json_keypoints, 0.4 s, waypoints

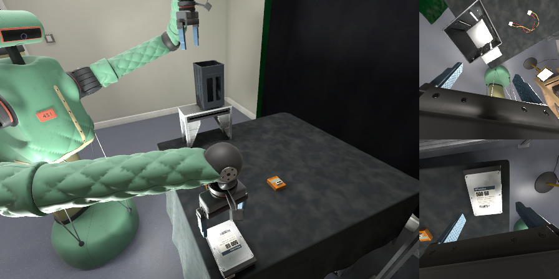R 1011 -176 842, -1 0 -100, -62 -78 0, 110. L 695 331 1224, 0 0 -100, 0 -100 0, 110. Camera 1125 -499 1325, -34 78 -53, 93 37 -5
{"right": {"points": [1011.3, -176.0, 962.1, 1051.2, -125.1, 842.0, 970.2, -226.7, 842.3]}, "left": {"points": [695.1, 331.5, 1344.3, 695.0, 266.4, 1224.4, 694.9, 396.4, 1224.2]}}

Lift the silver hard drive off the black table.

{"right": {"points": [1022.6, -174.0, 854.5, 1068.9, -128.0, 734.6, 976.6, -219.6, 734.3]}, "left": {"points": [694.8, 331.3, 1344.5, 694.8, 266.3, 1224.5, 694.7, 396.3, 1224.4]}}
